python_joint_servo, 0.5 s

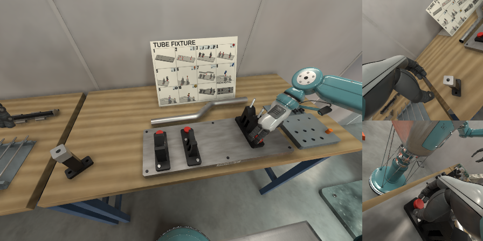R joints 77 74 -78 97 121 -83 -93, 393 -350 916, 0 0 -100, -36 93 0, 29, tips 14 25 124, 21 69 125, 4 68 125. L joints 143 93 -108 131 88 -79 30, 396 360 1098, 0 0 -100, -98 17 0, 47, tips 15 -16 125, 24 -77 126, 6 -78 125. Torso joints 284. Base. Camera 155 -13 1337, 66 -11 -75, -17 -99 0
right.servo_j([1.348, 1.287, -1.354, 1.685, 2.104, -1.450, -1.623])
right.gripper.move(0.029)
right.move_thumb(0.014, 0.025, 0.124)
right.move_index(0.021, 0.069, 0.125)
right.move_middle(0.004, 0.068, 0.125)
left.servo_j([2.497, 1.627, -1.886, 2.292, 1.532, -1.379, 0.522])
left.gripper.move(0.047)
left.move_thumb(0.015, -0.016, 0.125)
left.move_index(0.024, -0.077, 0.126)
left.move_middle(0.006, -0.078, 0.125)
torso.move(0.284)
base.move(0.000, 0.000, 0.000)

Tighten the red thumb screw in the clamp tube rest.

right.servo_j([1.339, 1.225, -1.321, 1.644, 2.070, -1.568, -1.726])
right.gripper.move(0.005)
right.move_thumb(0.018, 0.056, 0.113)
right.move_index(0.020, 0.046, 0.119)
right.move_middle(0.004, 0.056, 0.121)
left.servo_j([2.497, 1.628, -1.886, 2.292, 1.533, -1.379, 0.521])
left.move_thumb(0.015, -0.015, 0.125)
